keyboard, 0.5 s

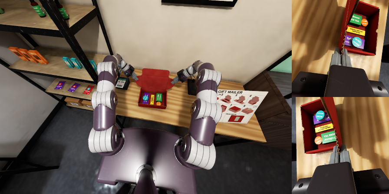R 233 644 557, -61 79 3, 15 9 98, 6. L -82 643 597, 60 79 -13, -10 -9 -99, 6. Base. Camera 830, 0 85 53, 100 0 0

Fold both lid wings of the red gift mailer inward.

R> x6 L> s1 x6
